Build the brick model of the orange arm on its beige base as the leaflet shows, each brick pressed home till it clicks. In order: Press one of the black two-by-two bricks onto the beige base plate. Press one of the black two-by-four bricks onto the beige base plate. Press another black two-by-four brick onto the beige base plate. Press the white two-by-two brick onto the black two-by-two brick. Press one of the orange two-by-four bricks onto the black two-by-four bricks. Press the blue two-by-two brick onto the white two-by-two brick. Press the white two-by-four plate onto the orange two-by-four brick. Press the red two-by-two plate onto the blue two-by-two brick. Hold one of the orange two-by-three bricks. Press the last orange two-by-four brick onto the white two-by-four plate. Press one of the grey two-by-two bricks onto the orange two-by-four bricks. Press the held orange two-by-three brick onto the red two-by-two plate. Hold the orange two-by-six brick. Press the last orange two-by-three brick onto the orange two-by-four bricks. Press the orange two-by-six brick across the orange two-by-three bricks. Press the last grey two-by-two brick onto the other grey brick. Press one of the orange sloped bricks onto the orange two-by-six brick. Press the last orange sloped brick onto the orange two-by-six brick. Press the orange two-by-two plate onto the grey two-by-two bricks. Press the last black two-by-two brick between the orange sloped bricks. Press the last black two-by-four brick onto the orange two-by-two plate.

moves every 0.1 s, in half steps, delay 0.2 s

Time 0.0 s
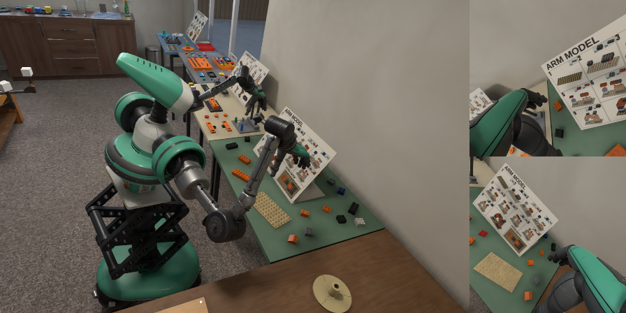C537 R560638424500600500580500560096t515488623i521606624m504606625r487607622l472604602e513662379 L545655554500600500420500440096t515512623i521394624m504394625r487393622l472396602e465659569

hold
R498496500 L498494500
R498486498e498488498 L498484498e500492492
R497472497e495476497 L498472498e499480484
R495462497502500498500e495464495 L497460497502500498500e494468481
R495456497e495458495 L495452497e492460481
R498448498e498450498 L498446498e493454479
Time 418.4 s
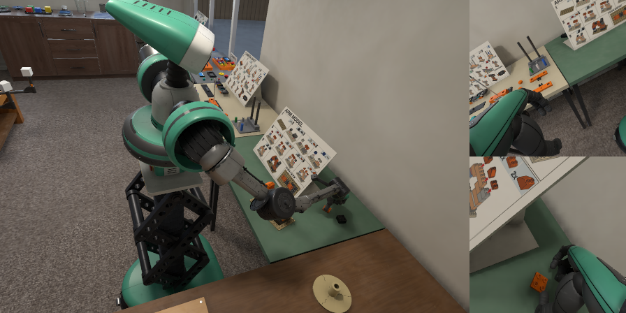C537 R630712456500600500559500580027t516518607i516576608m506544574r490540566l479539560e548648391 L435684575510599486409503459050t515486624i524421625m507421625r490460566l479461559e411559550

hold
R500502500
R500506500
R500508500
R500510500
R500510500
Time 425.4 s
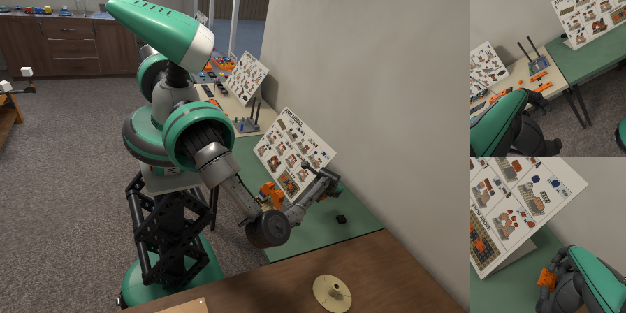C537 R610690445499600506571496570016t517525607i518567608m506545564r490541558l478541552e537643360 L435684575510599486409503459050t515486624i524421625m507421625r490460566l479461559e411559550

R433484473504510501500
R431484474502510502500
R432486478503508503500
R435494481502508502500
R437502483500508502500
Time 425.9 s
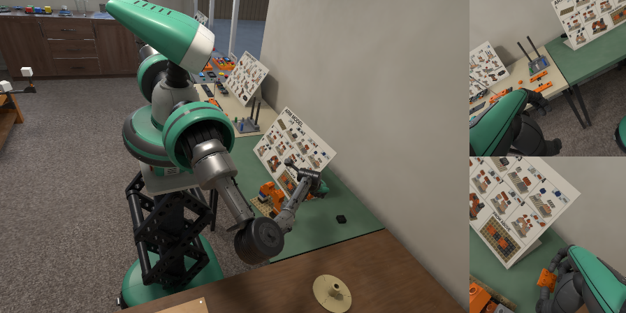C537 R592685439499600510578494563016t517525607i518567608m506545564r490541558l478541552e528631345 L435684575510599486409503459050t515486624i524421625m507421625r490460566l479461559e411559550

R446508489
R460514494500502502500
R472518496500502500500
R483518496500502500500
R491516498
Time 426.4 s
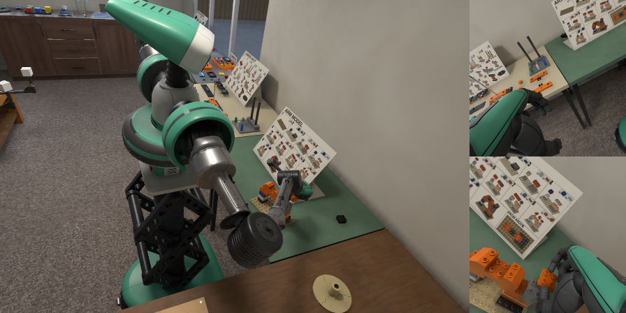C537 R577687436499599511581494559016t517525607i518567608m506545564r490541558l478541552e525622339 L434684575510599486409503459050t515486624i524421625m507421625r490460566l479461559e411559550

R496512499
R500506500
hold
hold
hold
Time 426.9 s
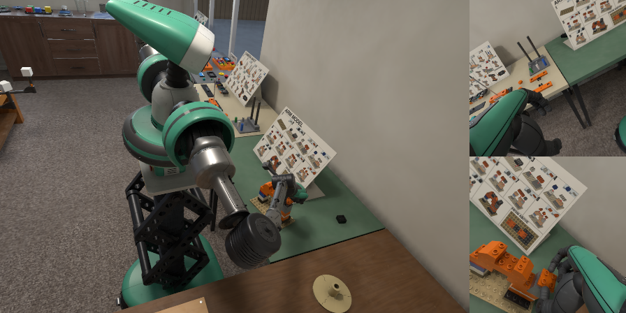C537 R576690435499599511581494558016t517525607i518567608m506545564r490541558l478541552e525623339 L435684575510599486409503459050t515486624i524421625m507421625r490460566l479461559e411559550

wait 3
R500500498
R500502498500500502500
R500504500503500503500
R500504500503498505500
R502504500503498505500
R502504500
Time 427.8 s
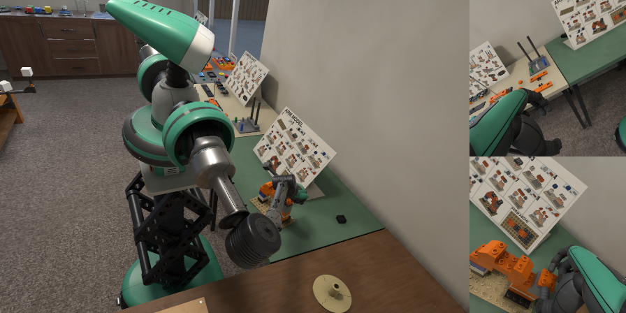C537 R576691435497599512581495558016t517525607i518567608m506545564r490541558l478541552e525622339 L434684575510599486409503459050t515486624i524421625m507421625r490460566l479461559e411559550

R498504500502500502500
R498504500500500502500
hold
R500502502
hold
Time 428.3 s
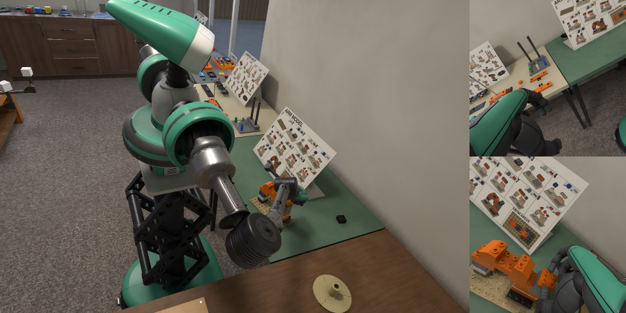C537 R576692435494599513581497559016t517525607i518567608m506545564r490541558l478541552e525623339 L434684575510599486409503459050t515486624i524421625m507421625r490460566l479461559e411559550

R502504500
hold
R500504500
R500506500
R500506498
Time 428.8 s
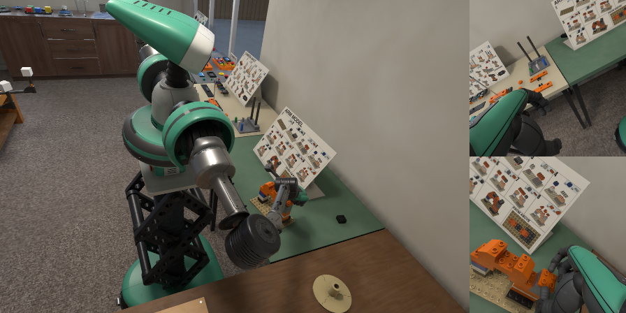C537 R576692435495599513581497559016t517525607i518567608m506545564r490541558l478541552e525624339 L434684575510599486409503459050t515486624i524421625m507421625r490460566l479461559e411559550

R498508498
hold
R498508500
R500508500
hold
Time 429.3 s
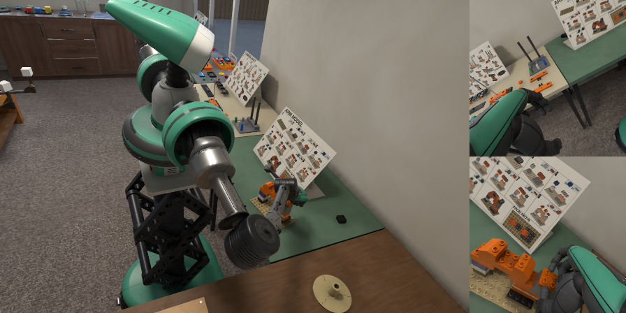C537 R576693435495599513581496559015t517525606i518567608m506545564r490541558l478541552e524624340 L434684575510599486409503459050t515486624i524421625m507421625r490460566l479461559e411559550

R500506500
R500508500
R500508500
R502500500
R500500500
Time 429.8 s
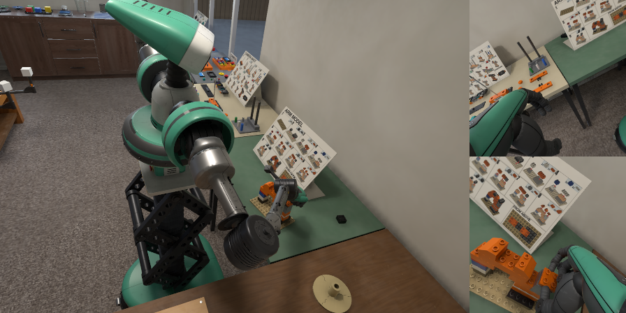C537 R576694436495599513581496559015t517526606i518567607m506545564r490541558l478541552e524625340 L434684575510599486409503459050t515486624i524421625m507421625r490460566l479461559e411559550

hold
R500502500
hold
hold
R498498500
R498494500
